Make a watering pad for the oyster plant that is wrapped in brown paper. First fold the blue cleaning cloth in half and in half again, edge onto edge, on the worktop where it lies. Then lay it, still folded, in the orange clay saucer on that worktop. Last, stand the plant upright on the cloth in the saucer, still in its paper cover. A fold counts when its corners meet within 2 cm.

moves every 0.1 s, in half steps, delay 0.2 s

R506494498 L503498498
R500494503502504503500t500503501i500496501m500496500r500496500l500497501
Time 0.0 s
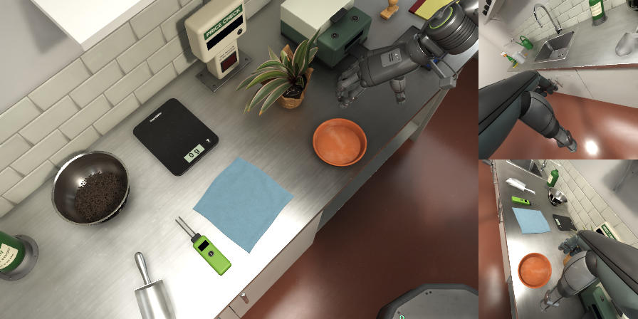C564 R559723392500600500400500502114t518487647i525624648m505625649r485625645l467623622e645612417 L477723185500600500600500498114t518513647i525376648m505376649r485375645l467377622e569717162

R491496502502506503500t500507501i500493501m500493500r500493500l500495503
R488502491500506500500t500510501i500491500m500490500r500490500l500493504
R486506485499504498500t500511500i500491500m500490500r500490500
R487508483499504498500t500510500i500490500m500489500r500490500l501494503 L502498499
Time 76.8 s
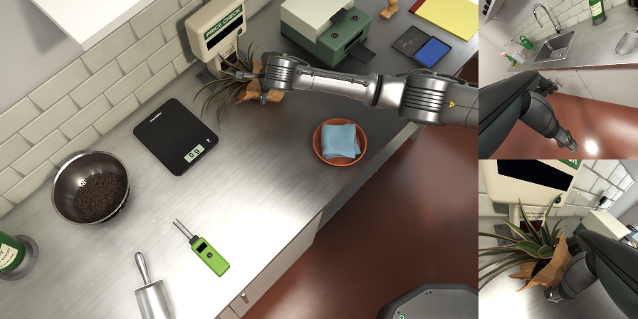C564 R496761435483598502510500599082t518507648i525609650m505604650r485603645l468605630e586702379 L476723185501600500600499498114t518513647i525376648m505376649r485375645l467377622e569717162

R531466494505504536500
R534466494505506539500
R535466493504508542500
R537468492506508544500
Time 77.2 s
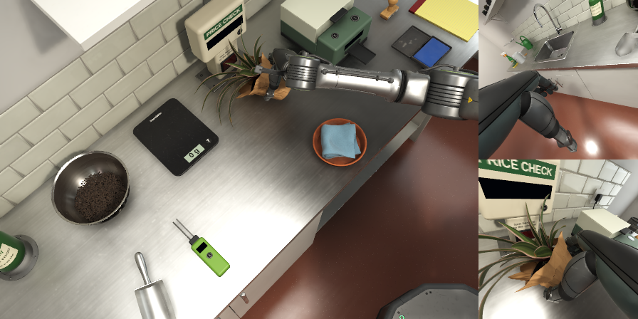C564 R500756435464593505512499599083t518506648i525609649m505604650r486602645l468604630e601707385 L477722185500600500600500498114t518513647i525376648m505376649r485375645l467377622e569717162

R535470493506506541500
R525478493503504528500
R514486495501502514500
hold
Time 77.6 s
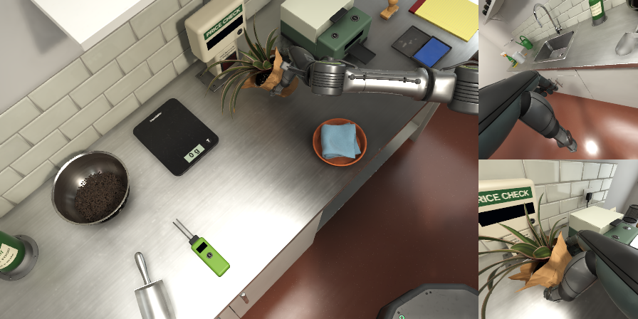C564 R504750434443581510517499599083t518506648i525609649m505604650r486602645l468604630e617711389 L477723185500600500600500498114t518513647i525376648m505376649r485375645l467377622e569717162

R500496497
hold
hold
R528486474504506512500
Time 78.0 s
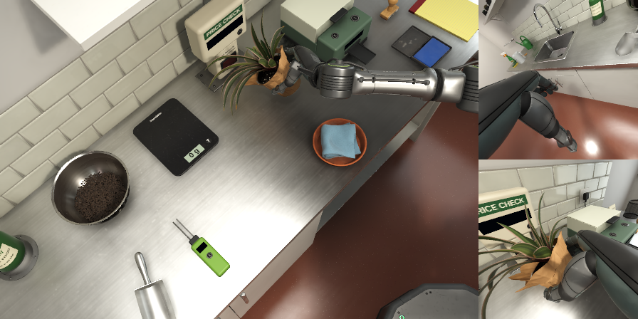C564 R506749434438577511518500598083t517506648i525609649m505604650r486602645l468604630e620711389 L477723185500600500600500498114t518513647i525376648m505376649r485375645l467377622e569717162

R549476449507512525500
R566472429510516533500
R568468425510516536500
R569472422510518536500
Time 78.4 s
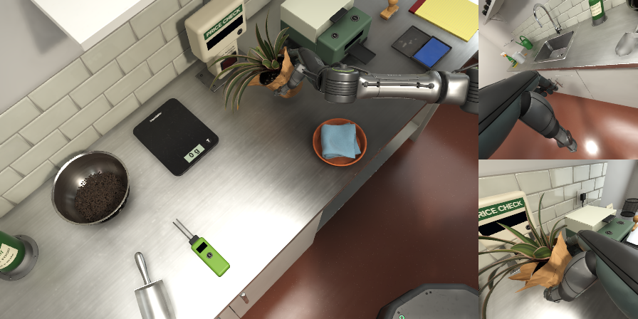C564 R509748431434574515521499598083t517506648i525609649m505604650r486602645l468604630e625713388 L476723185501600500600499498114t518513647i525376648m505376649r485375645l467377622e569717162

R567474423510518536500
R567482423508518534500
R568486425510518533500
R570494424511516527500t503520499
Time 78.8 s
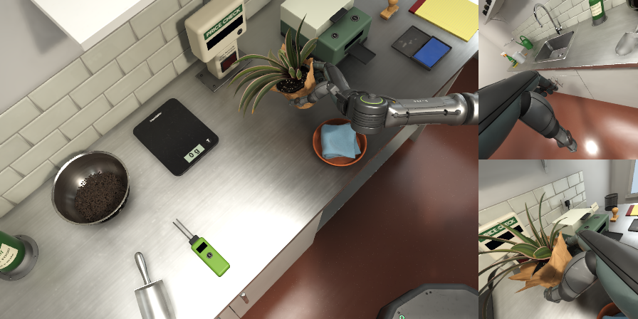C564 R520742418422557526531499595083t517506648i525609649m505604650r486602645l468604630e638722380 L477723184500600500600500498114t518513647i525376648m505376649r485375645l467377622e569717162

R569502422511516524500
R569510422510516523500
R569514422509518521500
R567514423510518520500
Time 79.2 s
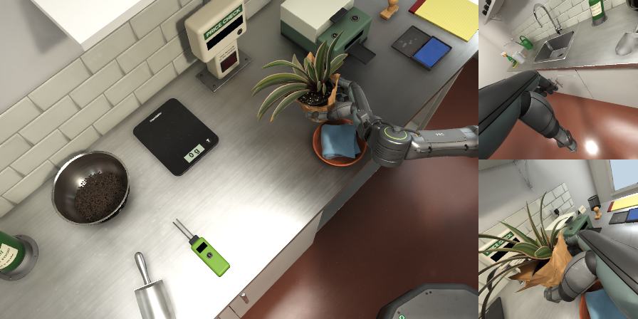C564 R531741406417542537541499591083t518506648i525609649m505604650r486602645l468604630e648733364 L477723185500600500600500498114t518513647i525376648m505376649r485375645l467377622e569717163

R562512427510516520500
R544508449
R522502473
hold
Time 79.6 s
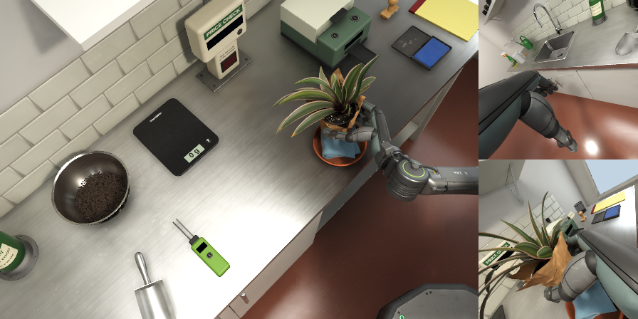C564 R543743393417530548550500586082t518507648i525609649m505604650r486602645l468604630e657741342 L477723185500600500600500498114t518513647i525376648m505376649r485375645l467377622e569717163

hold
hold
hold
hold
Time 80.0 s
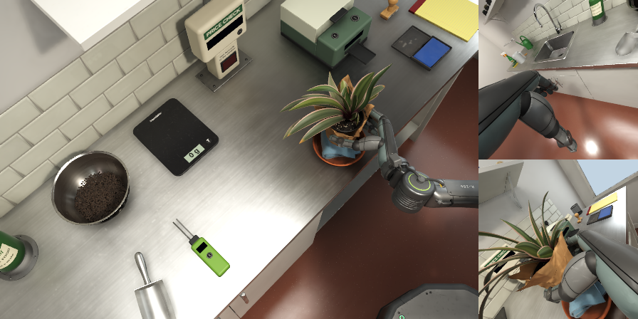C564 R545743390417526550552500586083t518506648i525609649m505604650r486602645l468604630e659742337 L477723185500600500600500498114t518513647i525376648m505376649r485375645l467377622e569717163

R504498499
hold
hold
hold
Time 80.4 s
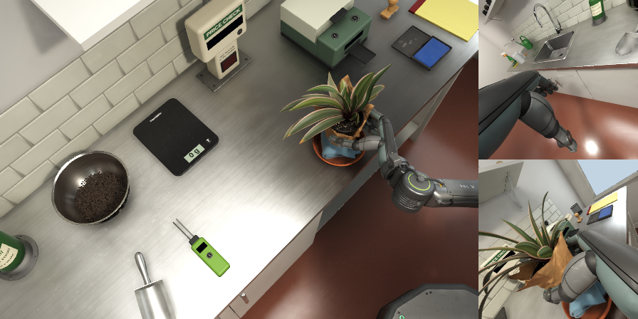C564 R545743390417526550552500586086t518504648i525610649m505605650r485602645l468604630e659742337 L477723184500600500600500498114t518513647i525376648m505376649r485375645l467377622e569717163

R503514498
R502528496
R504538495
R502536496t501523500
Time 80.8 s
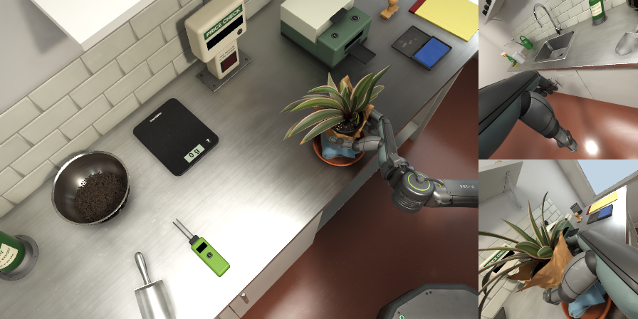C564 R546745390417526550552500586088t518502647i525611649m505606650r485602645l468604630e659742337 L477723185500600500600500498114t518513647i525376648m505376649r485375645l467377622e569717163

R503530500
R501524504
R499520506t501526500m500490499r500499500
R499516506
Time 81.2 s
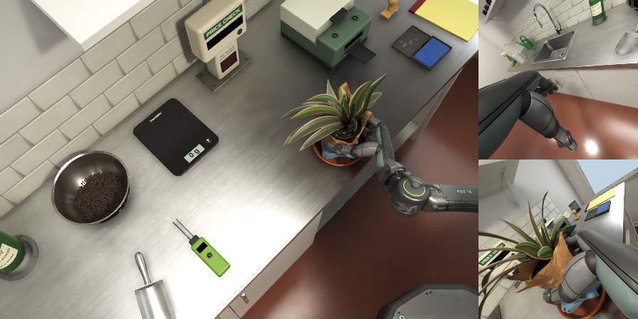C564 R545752390417526550552500586089t518502647i525611649m505606650r486602645l468604630e659743334 L477723184500600500600500498114t518513647i525376648m505376649r485375645l467377622e569717163

R501514504
R501512502
R503508500
hold
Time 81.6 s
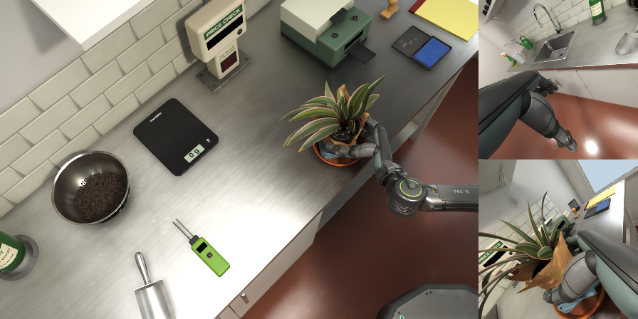C564 R545755391417526550552500586089t517502648i525612649m504606650r485602645l468604630e659743335 L477723185500600500600500498114t518513647i525376648m505376649r485375645l467377622e569717163

hold
Rt501525500i500487501
Rt501516502i500493502m500496500r500505501l499505499
Rt500498502i500504501m500509500r500512500l499512496
Rt500487500i500508501m500517500r500517500l500515494
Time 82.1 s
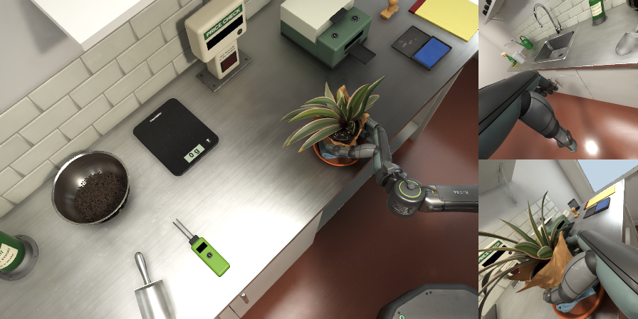C564 R545756391417526550552500586089t518502648i525612649m504606650r485602645l468604630e659743335 L477723184500600500600500498114t518513647i525376648m505376649r485375645l467377622e569717163

Rt499484498m500517499r500514499l500514494
Rt500486496i500508498m500510499r500511499
Rt500492497
Rt500498499i500503499r500504500
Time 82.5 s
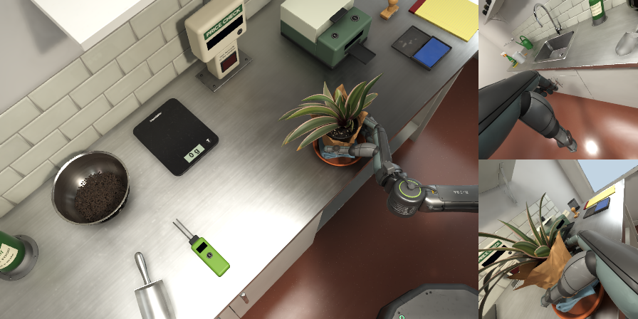C564 R545756391417526550552500586113t518491648i525620650m504622650r485619645l467620624e659743335 L477723184500600500600500498114t518513647i525376648m505376649r485375645l467377622e569717163

Rt500502501
hold
Rt500503501
hold
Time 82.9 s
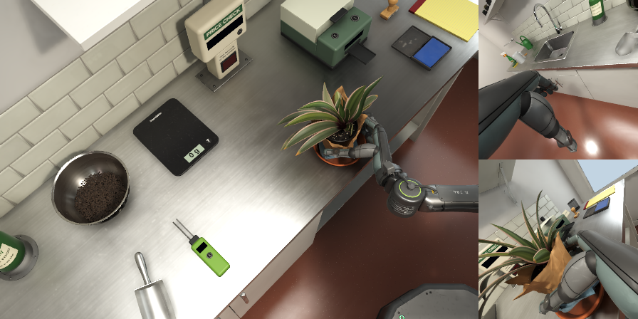C564 R545756391417526550552500586114t518484646i525624648m504625649r485626645l467622623e659743335 L477723184500600500600500498114t518513647i525376648m505376649r485375645l467377622e569717163

hold
hold
hold
R502496499
R502494499
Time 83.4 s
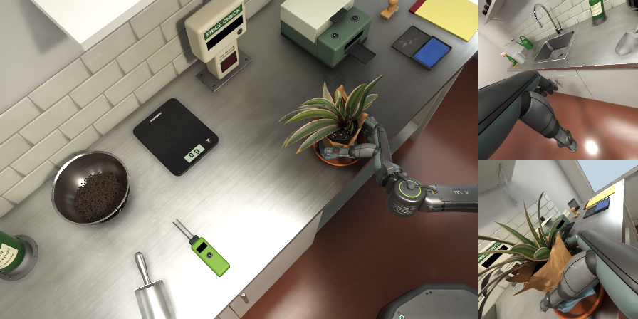C564 R545756391417526550552500586114t518487647i525624648m504625649r485626645l467622623e659743335 L477723184500600500600500498114t518513647i525376648m505376649r485375645l467377622e569717163

R502492499
R502492499
R503492500
hold
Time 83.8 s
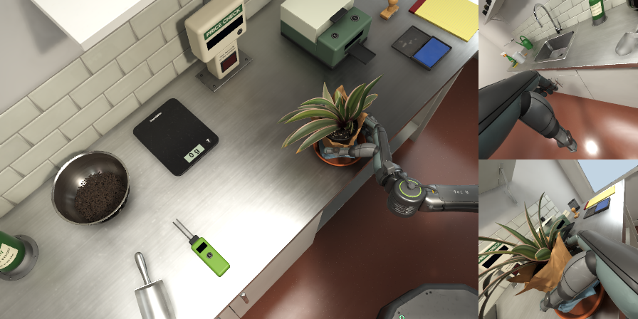C564 R545755391417526550552500586114t518487647i525624648m504625649r485626645l467622623e659743335 L477723184500600500600500498114t518513647i525376648m505376649r485375645l467377622e569717163

R509496496
R516498491
R520498487
R523496487
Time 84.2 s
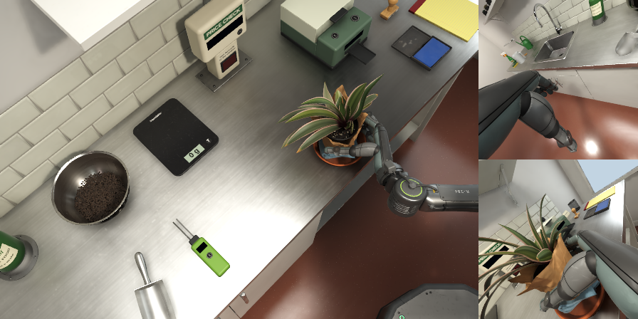C564 R545755391417526550552500586114t518487647i525624648m504625649r485626645l467622623e659743335 L477723184500600500600500498114t518513647i525376648m505376649r485375645l467377622e569717163

R523496487
R523498487
R522498486
R520498487
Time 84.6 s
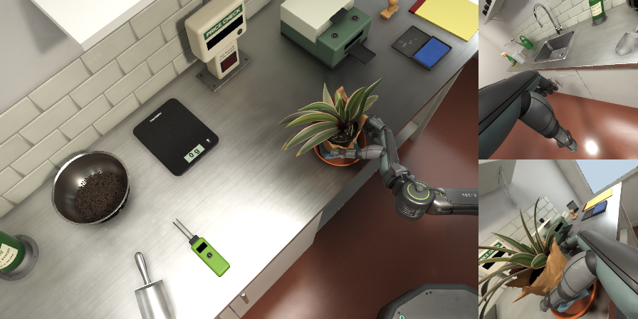C564 R549754388417526550552500586114t518487647i525624648m504625649r485626645l467622623e663743332 L477723184500600500600500498114t518513647i525376648m505376649r485375645l467377622e569717163

R516498491
R509498496
hold
hold
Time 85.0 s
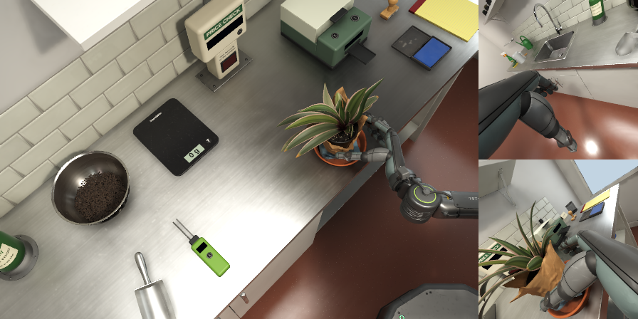C564 R552754386417526550552500586114t518487647i525624648m504625649r485626645l467622623e666743329 L477723184500600500600500498114t518513647i525376648m505376649r485375645l467377622e569717163

hold
hold
hold
R503500500
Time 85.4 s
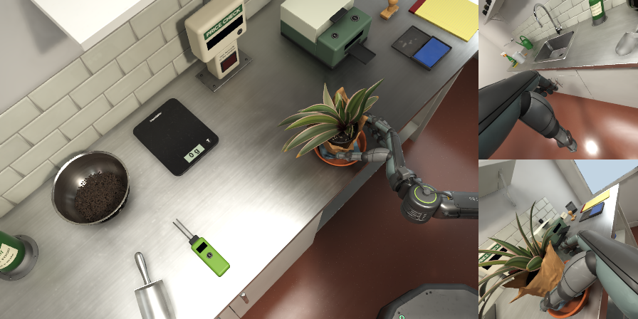C564 R552754386417526550552500586114t518487647i525624648m504625649r485626645l467622623e666743329 L477723184500600500600500498114t518513647i525376648m505376649r485375645l467377622e569717163

hold
hold
hold
hold
